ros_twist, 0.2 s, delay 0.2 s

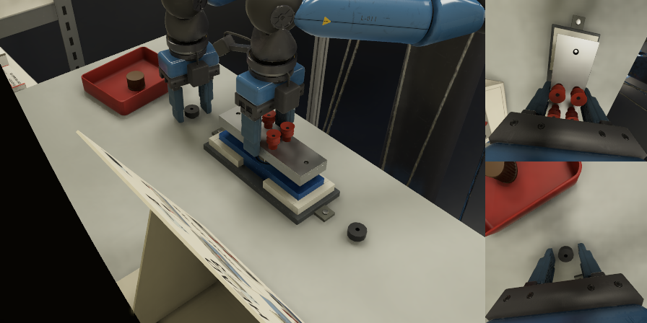R 442 -192 17, 0 0 -100, -98 22 0, 46. L 445 6 71, 0 0 -100, -100 4 0, 56. Base. Camera 920 455 608, -51 -54 -67, -73 68 1

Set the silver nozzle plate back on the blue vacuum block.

right_twist: {linear: {x: 0.000, y: 0.000, z: 0.000}, angular: {x: 0.00, y: 0.00, z: 0.00}}
right_gripper: {position: 0.046}
left_twist: {linear: {x: 0.000, y: -0.005, z: -0.015}, angular: {x: 0.00, y: 0.00, z: 0.00}}
left_gripper: {position: 0.046}
cmd_vel: {linear: {x: 0.000, y: 0.000}, angular: {z: 0.00}}
